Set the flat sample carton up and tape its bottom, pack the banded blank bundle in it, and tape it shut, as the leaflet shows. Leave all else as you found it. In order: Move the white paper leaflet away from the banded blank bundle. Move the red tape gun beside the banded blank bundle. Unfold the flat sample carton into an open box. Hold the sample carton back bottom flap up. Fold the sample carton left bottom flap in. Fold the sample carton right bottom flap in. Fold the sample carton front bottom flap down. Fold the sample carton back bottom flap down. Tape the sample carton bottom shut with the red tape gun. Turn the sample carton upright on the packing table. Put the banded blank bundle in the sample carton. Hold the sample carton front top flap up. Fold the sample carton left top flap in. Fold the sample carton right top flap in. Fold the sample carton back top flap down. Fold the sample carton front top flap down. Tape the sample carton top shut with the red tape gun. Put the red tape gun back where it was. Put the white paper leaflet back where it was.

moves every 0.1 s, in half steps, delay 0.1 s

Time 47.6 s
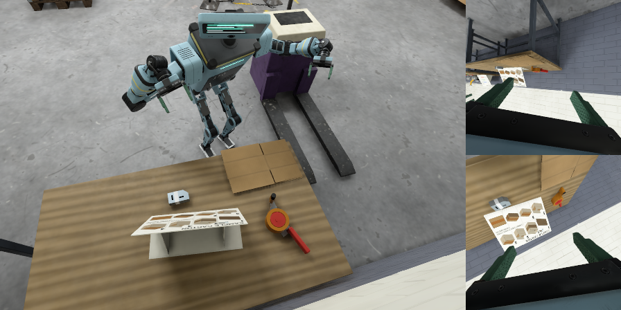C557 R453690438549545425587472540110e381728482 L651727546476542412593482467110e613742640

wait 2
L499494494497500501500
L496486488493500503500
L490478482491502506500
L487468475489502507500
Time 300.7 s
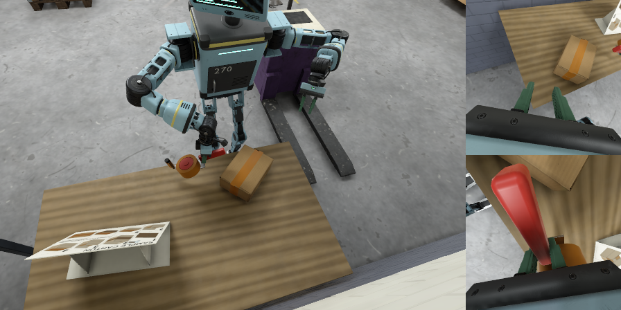C557 R475745398481597484515486402022e418664430 L602701445480576438405500530036e652667545

R445544501508488536500e528514489
R445544501508488536500e530518490
R450540501506490535500e529518492
R468524501503494521500e520512494
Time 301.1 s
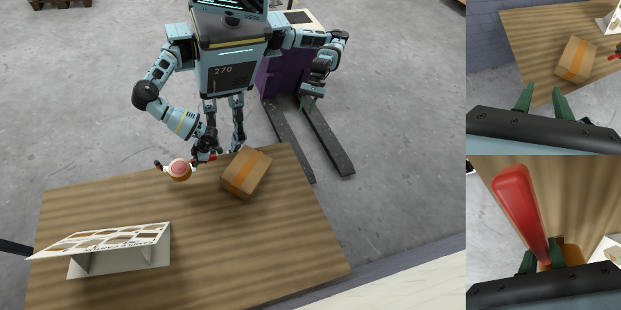C557 R464755398458590487525498403022e424668428 L602701445480576438405500530036e652667544

hold
hold
R502496501498500503500
hold
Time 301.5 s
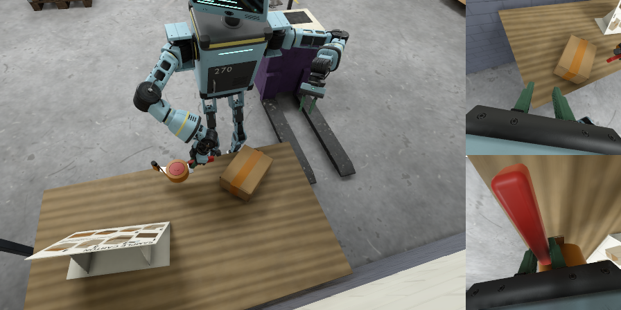C557 R462756398455588487526499404022e425668428 L602701445480576438405500531036e652667544

hold
hold
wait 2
R501496503 L500502500
hold
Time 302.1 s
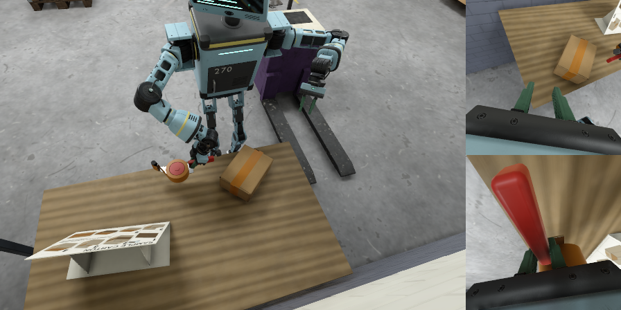C557 R462756398455588487526499404022e425668428 L602701445480576439405500530036e652667544

hold
hold
R500542500
R500584500
R501586503
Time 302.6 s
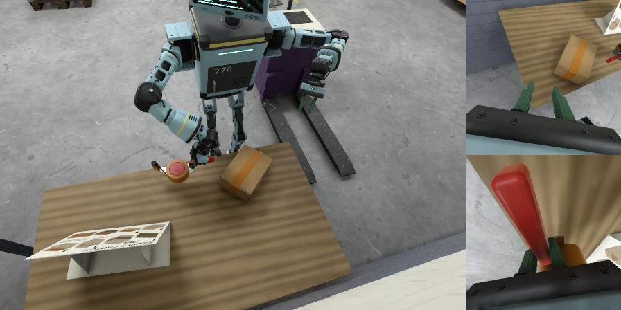C557 R462762399455588487526500404022e427674428 L602701445480576438405500530036e652667544

R501556498499500502500
R503540499e517520499
R499532502500500500510e514514500
R500518500500500500506
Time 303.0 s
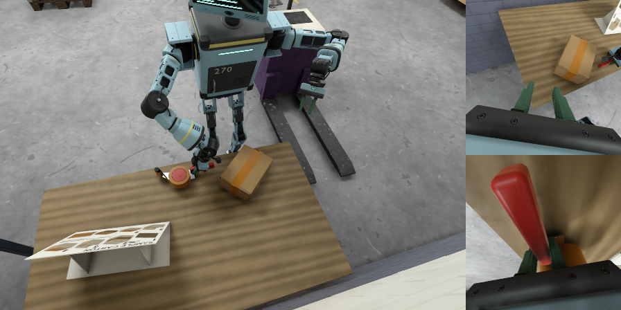C557 R463775398455588488527500404022e431680428 L602701445480576439405500530036e652667544

hold
hold
R500500500500500500528
hold
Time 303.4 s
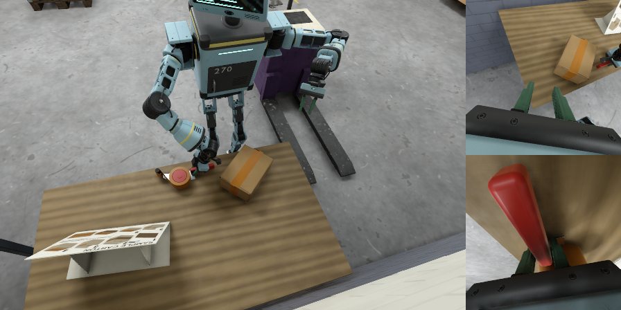C557 R462776398455588488527500404028e431680428 L602701445480576439405500530036e652667544

hold
hold
hold
hold
R513472506
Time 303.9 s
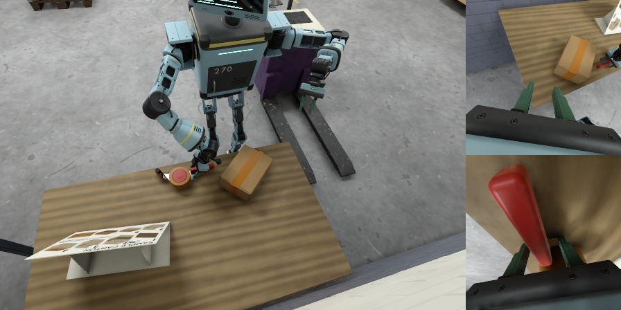C557 R462776398455588488527500404056e431680428 L602701445480576439405500531036e652667544

R525444509
R526436507500500496500
R517448506503500492500
R510466504506500480500
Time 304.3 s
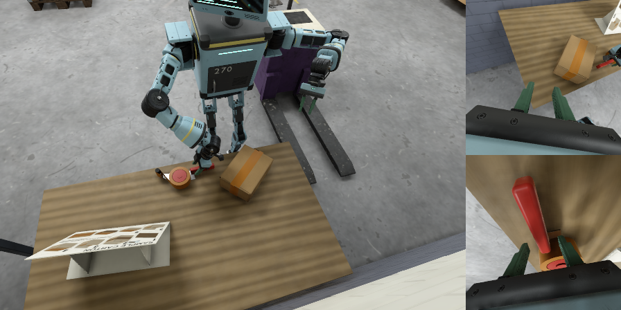C557 R467766400457589488527500404056e429674427 L602701445480576438405500531036e652667544

R504482500509500470503
R500488500511500464500
R498490499511500464500e438490523
R498488499511500464500
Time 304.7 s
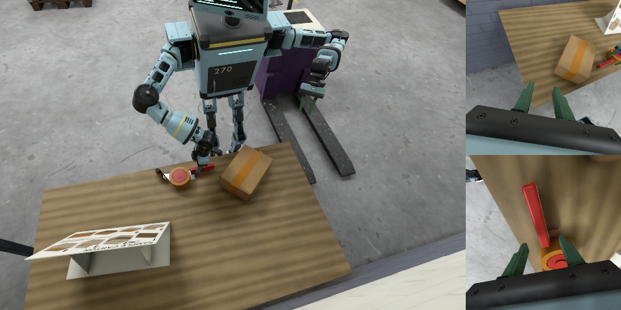C557 R468762400478597494527500404059e416672431 L602701445480576439405500531036e652667544

R498488499511500464500
R497488501511500464500
R496486500511500464504
R497484498511500464500
